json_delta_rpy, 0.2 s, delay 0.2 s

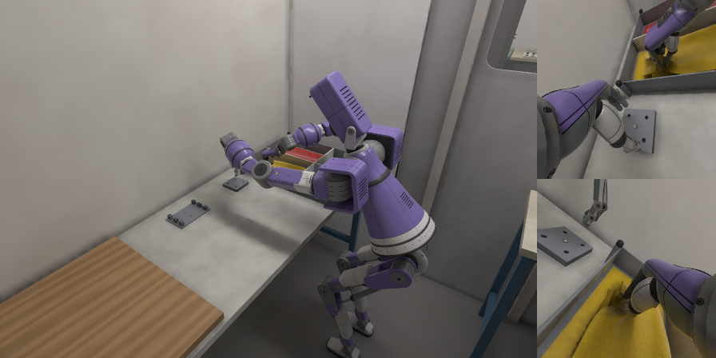R 654 -125 843, 14 1 -99, 99 5 14, 0, tips 15 37 125, 16 53 126, 6 45 63, -10 44 56. L 700 67 903, -6 8 -99, -58 81 10, 70, tips 15 -4 125, 21 -89 125, 4 -89 125, -13 -90 122. Base. Camera -335 1154 1760, 52 -68 -52, -80 -60 -2

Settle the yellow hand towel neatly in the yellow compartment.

{"right": {"position": {"x": 3.0, "y": 0.3, "z": 0.1}, "thumb": {"thumb_x": -1.6, "thumb_y": -13.8, "thumb_z": 4.3}, "index": {"index_x": -3.2, "index_y": 15.3, "index_z": 4.6}, "middle": {"middle_x": 0.0, "middle_y": -0.5, "middle_z": 2.7}, "ring": {"ring_x": 0.0, "ring_y": -1.6, "ring_z": 4.2}}}
